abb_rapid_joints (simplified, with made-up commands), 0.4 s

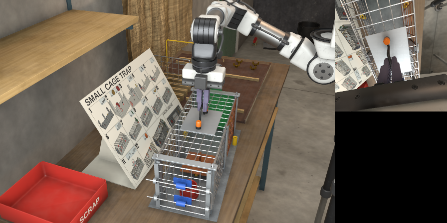R joints 3 113 -80 99 -65 96 3, 542 375 209, 0 0 -100, -99 -11 0, 4. Torso joints 573. Base. Camera 258 1240 732, 36 -78 -51, -91 -40 -2
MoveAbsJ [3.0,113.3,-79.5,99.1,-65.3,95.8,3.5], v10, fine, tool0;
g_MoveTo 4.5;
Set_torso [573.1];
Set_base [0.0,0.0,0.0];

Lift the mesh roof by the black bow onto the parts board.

MoveAbsJ [3.0,113.9,-78.9,98.6,-64.7,96.4,3.4], v20, fine, tool0;
g_MoveTo 0.0;
